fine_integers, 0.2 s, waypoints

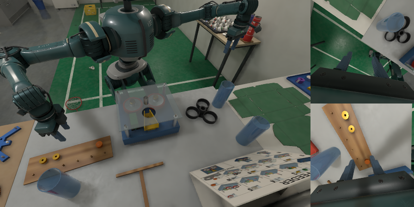R 273 -512 173, 2 1 -100, -85 53 -1, 46. L 417 412 292, 0 0 -100, -7 -100 0, 60. Base. Camera 730 -407 693, -50 42 -76, 64 77 1
27283,-51243,17276,-15164,27280,-70,4563,41657,41183,29221,31378,-1123,1,5972,0,0,0

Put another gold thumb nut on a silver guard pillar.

26481,-54263,16276,-17529,25919,-87,4563,41669,41160,29206,31381,-1123,0,5972,7,5,2
